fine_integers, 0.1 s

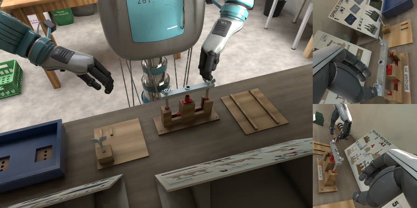R 420 -216 208, -1 37 -93, 62 73 29, 24, tips 15 28 124, 21 67 125, 4 66 125. L 421 74 188, 0 0 -100, -66 75 0, 24, tips 15 -27 125, 21 -67 126, 4 -66 125. Base. Camera 856 -161 565, -68 12 -72, 24 97 -6
41975,-21587,20790,-9630,-27954,-5344,2392,1454,2755,12437,2071,6653,12543,401,6641,12483,42096,7394,18802,-11102,29384,34,2433,1499,-2713,12469,2082,-6664,12572,378,-6627,12539,0,0,0

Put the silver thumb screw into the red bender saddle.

42702,-21955,20064,-11098,-27543,-4608,2334,1469,2764,12438,2072,6600,12544,386,6687,12465,41854,10131,19102,-11176,29580,-1051,3445,1499,-2062,12469,2082,-7314,12572,378,-7277,12539,-4,-3,0
